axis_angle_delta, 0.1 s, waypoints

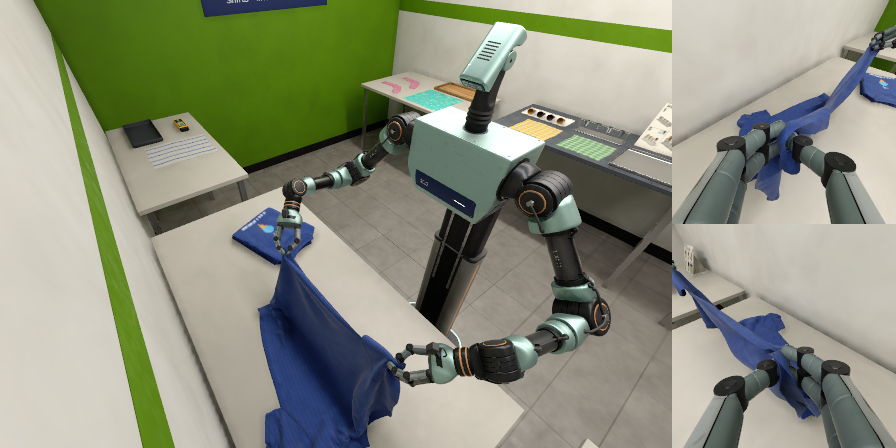R 571 -256 1121, 58 64 -50, 74 -67 0, 0, tips 0 -5 146, 12 5 148, -12 4 146. L 541 251 1130, 58 -64 -50, -74 -67 0, 0, tips 0 7 146, 12 -6 148, -12 -6 147. Base. Camera 855 438 1895, -44 -61 -67, -81 59 0

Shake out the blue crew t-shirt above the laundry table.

right position: 0.0 0.0 0.1; rotation: 0.62 -0.31 -0.72 0.5; gripper: 0.1; thumb: 0.0 3.0 -2.0; index: 0.0 -2.6 -1.5; middle: 0.0 -2.4 -1.3
left position: 0.0 0.0 0.0; rotation: -0.71 -0.59 0.38 1.1; thumb: 0.0 -3.3 -2.1; index: 0.0 2.5 -1.5; middle: 0.0 2.5 -1.4
base: -0.1 0.0 0.0
